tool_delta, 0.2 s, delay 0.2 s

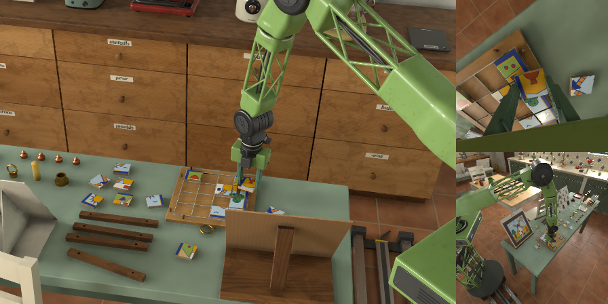R 124 1214 1491, 1 100 0, 92 -1 -40, 49. Base. Camera 1262, 3 59 81, 100 -5 0

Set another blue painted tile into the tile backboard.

R461391500501500479494 B500500500
